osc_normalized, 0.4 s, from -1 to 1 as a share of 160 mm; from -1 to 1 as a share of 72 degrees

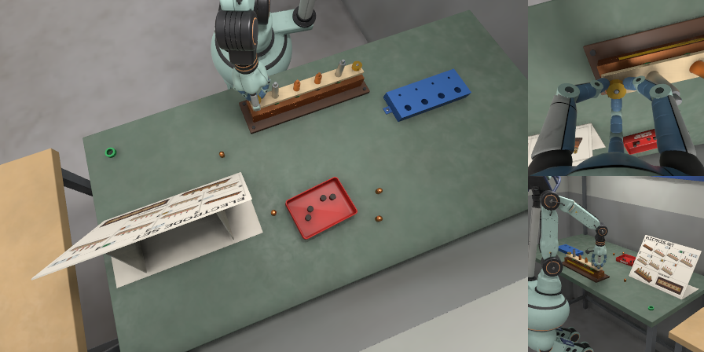R 263 -43 91, -1 10 -100, 53 84 8, 23, tips 0 -19 146, 17 10 147, -17 11 146. Base. Camera 717 -91 760, -30 4 -95, 19 98 -2

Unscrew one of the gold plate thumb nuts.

[-0.001, 0.000, 0.001, 0.009, -0.074, 0.696, 0.86, 0.000, -0.063, 0.026, 0.095, 0.053, 0.057, -0.093, 0.054, 0.048, 0.000, 0.000, 0.000]
